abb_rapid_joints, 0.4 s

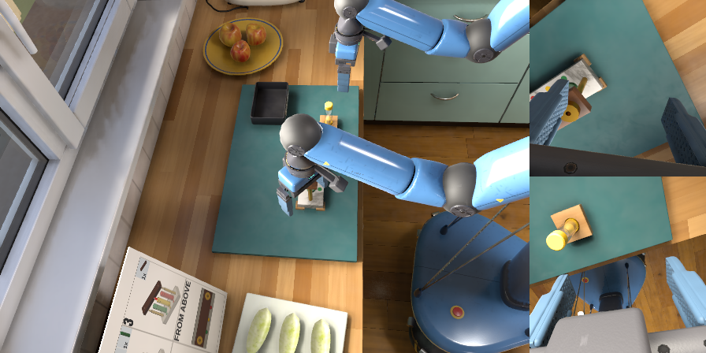R joints -5 24 91 0 -115 5, 565 -171 162, 0 0 -100, 0 -100 0, 94. L joints 0 29 86 0 -115 -35, 593 220 177, 0 0 -100, 57 82 0, 94. Torso joints 845. Camera 457 696 1066, 23 -48 -85, -96 -26 -11
T_ROB_R: MoveAbsJ [-5.3,24.4,90.8,0.0,-115.1,5.3], vmax, fine, tool0;
T_ROB_R: g_MoveTo 94.0;
T_ROB_L: MoveAbsJ [0.4,29.2,85.6,-0.2,-114.7,-35.2], vmax, fine, tool0;
T_ROB_L: g_MoveTo 94.0;
Set_torso [845.0];

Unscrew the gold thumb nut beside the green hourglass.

T_ROB_L: MoveAbsJ [-1.3,29.5,85.4,-0.2,-114.8,-38.5], vmax, fine, tool0;
